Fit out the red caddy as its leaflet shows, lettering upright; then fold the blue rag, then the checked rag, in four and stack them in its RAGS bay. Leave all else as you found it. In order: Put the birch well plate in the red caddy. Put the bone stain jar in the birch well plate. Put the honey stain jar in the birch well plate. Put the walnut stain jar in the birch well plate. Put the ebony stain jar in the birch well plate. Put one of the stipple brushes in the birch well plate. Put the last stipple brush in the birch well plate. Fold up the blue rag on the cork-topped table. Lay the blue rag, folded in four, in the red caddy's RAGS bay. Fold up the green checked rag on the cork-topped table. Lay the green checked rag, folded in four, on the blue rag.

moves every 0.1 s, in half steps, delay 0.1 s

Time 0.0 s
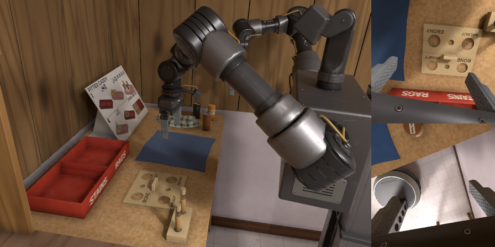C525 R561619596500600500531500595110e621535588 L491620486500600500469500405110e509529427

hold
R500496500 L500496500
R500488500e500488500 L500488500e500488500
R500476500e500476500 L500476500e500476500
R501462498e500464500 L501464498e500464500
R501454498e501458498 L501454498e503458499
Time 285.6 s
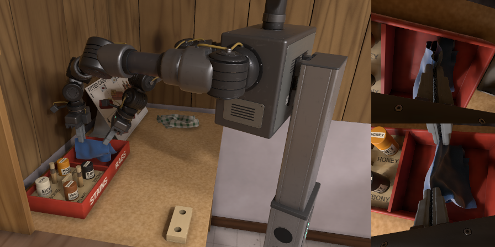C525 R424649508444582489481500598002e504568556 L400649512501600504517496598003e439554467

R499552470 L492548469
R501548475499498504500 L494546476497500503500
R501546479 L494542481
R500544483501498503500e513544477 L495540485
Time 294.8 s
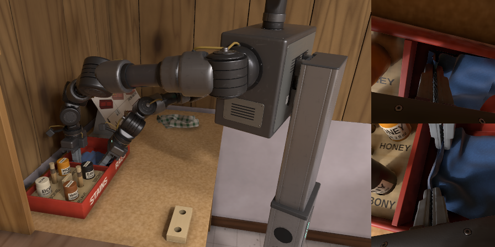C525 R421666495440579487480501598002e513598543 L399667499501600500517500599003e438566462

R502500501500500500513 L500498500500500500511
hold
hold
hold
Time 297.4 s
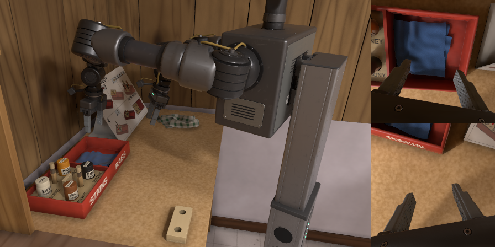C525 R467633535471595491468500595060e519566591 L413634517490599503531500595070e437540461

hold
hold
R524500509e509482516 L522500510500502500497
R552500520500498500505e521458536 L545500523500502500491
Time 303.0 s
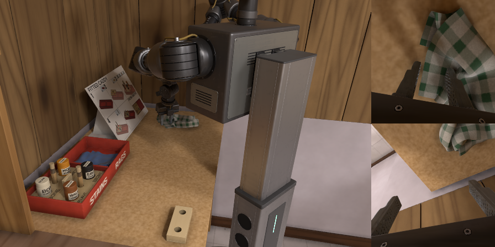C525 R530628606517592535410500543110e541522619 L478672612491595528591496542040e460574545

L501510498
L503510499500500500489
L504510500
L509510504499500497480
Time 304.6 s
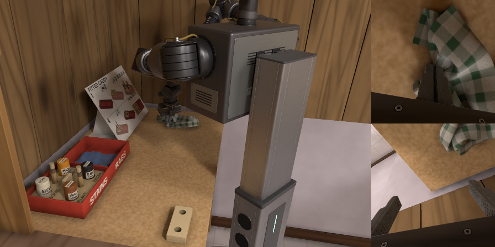C525 R530628606517592535410500543110e541522619 L480672613491595529591496542002e463574546

L502486494
L500466489
L497452484
L497450475
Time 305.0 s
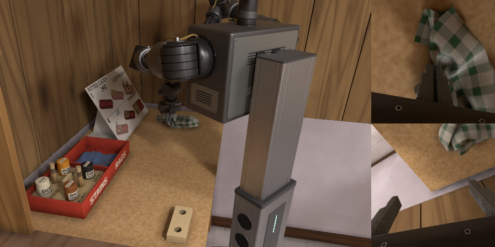C525 R531628607517592535410500543110e541522619 L481668612491595529591496542002e460572545

L494452464
L491456456
L492466459
L494476466
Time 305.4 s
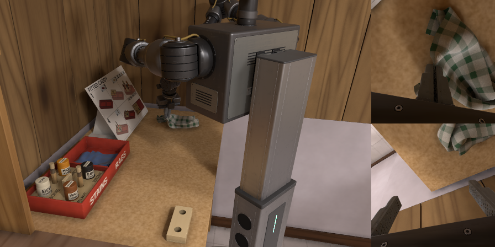C525 R531628606517592535410500543110e541522619 L479658604491595529591496542002e452565543

L497488480
hold
hold
hold
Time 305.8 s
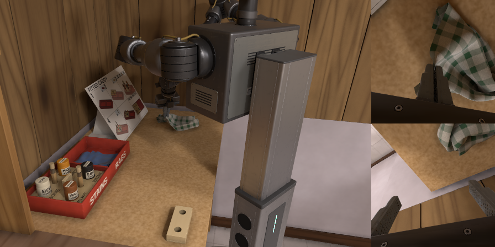C525 R530628606517592535410500543110e541522619 L479656600491595529591496542002e448562541

hold
B495500508
B485500524
R500498496 L500498496 B473499542
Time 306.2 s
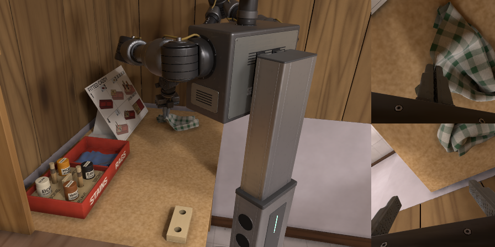C525 R530628606517592535409500542110e541522618 L478656599491595528590496543002e448562540

B465498556
L500494487 B461498562
B461498560
B468498551
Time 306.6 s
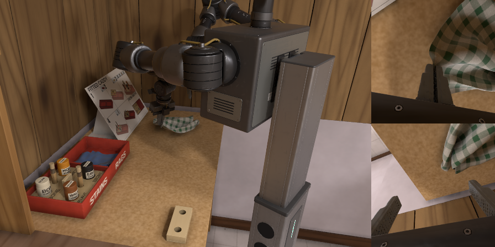C525 R522628588511592538404500527110e532522605 L472656573486595527582496557002e451562513

B479499534
L498504510 B490499514
R498504510 L498504510
L498502506498500499500
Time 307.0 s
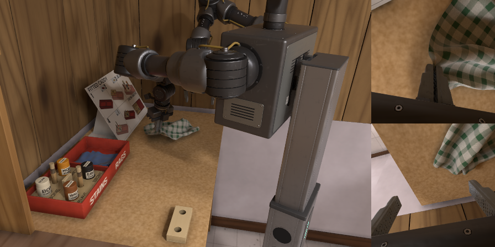C525 R520628579507592538402500518110e526522594 L471656560484595526577496564002e456562494

hold
hold
R502498494 L501498496
hold
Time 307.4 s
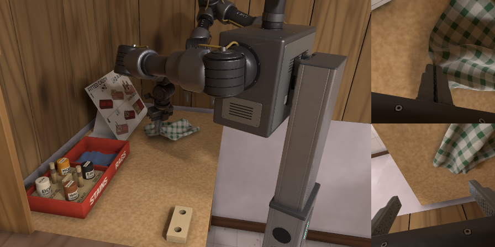C525 R520628580508592538402500519110e527522595 L471656561484595525577496563002e456562495

hold
hold
hold
hold
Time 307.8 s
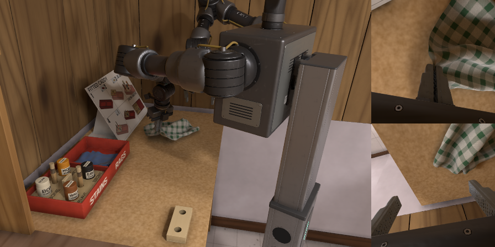C525 R520628580508592538402500519110e527522594 L471656561484595525577496563002e456562495

L502498490500510500500 B500500500
L503500482497522501500
L505500476496532500500
L506500472494536500500
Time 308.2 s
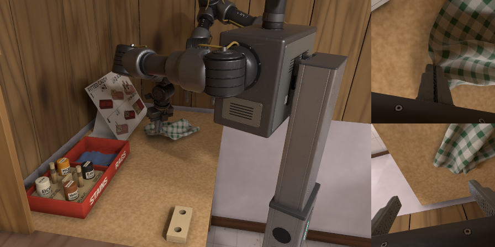C525 R520628580508592538402500519110e527522594 L472656559486596526583497555002e455562494

L505500470494538500500
L507500471496540500500
L508500469496540500500
L508500469496540500500
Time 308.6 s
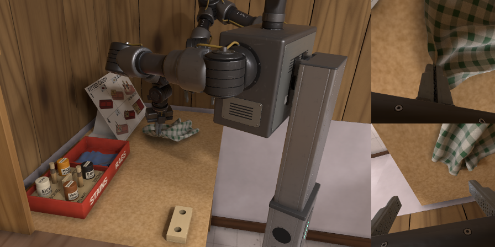C525 R520628580508592538402500519110e527522594 L473656553493597525595499531002e451559490

L508500469494540500500
L511500472494540500500
L511500472496538500500
L512500468496538500500
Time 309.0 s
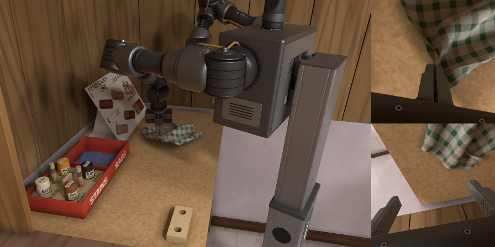C525 R520628580508592538402500519110e527522594 L475656547499597522600500502002e448557486

L517498460496530500500
L525498450498520499500e490488486
L535500441498510499500
L545502432
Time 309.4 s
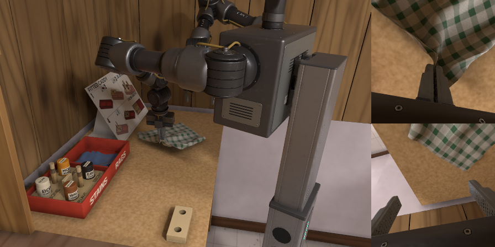C525 R520628580508592538402500519110e527522594 L479656538503598520599500484002e446555483

L553502432
L558504436
L567508448
L572514457
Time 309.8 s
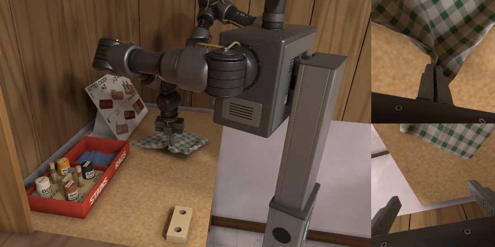C525 R520628580508592538402500519110e527522594 L490657524503598520599500483002e444556481

L576518469
L581524479e545530556
L581528490
L580530498
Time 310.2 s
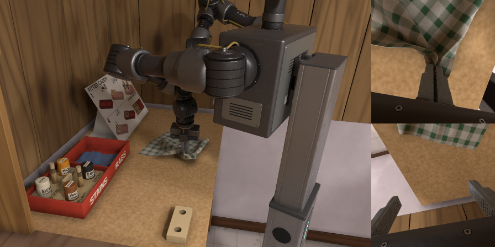C525 R520628580508592538402500519110e527522594 L506661518503598520599500483002e450561489

L568526500
L557522502500500500538e543538533
L532512501e525530514
Le509514504
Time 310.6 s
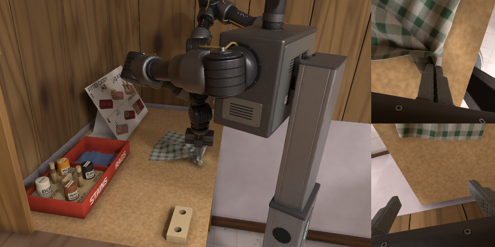C525 R520628580507592538402500519110e527522594 L520666519503598520599500483002e461569499

hold
hold
hold
R497500501498500499492 L500494500
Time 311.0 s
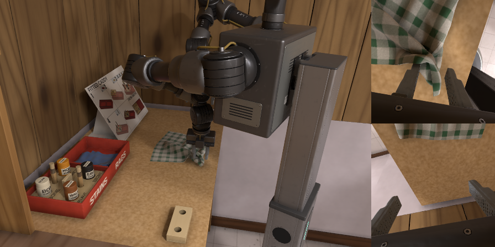C525 R520628580508592538402500519110e527522594 L520666519503598520599500483040e462571499

R483502506490504503500 L496472500
R463506514483508506479 L487444501
R444510524476512508500 L461428507
R433510530469516510488 L433426513500500500504
